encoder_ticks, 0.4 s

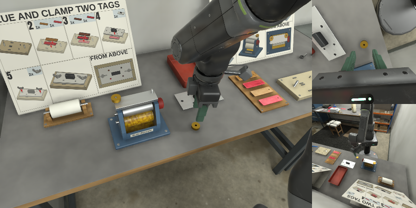R joints 19 33 104 1 43 -69, 426 -184 81, 0 0 -100, -76 65 0, 42. Torso joints 482. Base. Camera 210 187 535, 50 -47 -72, -66 -75 2
2261,2418,3230,2059,2539,1263,42,482,0,0,2048

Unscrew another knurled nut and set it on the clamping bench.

2256,2368,3208,2057,2612,1470,42,482,0,0,2048
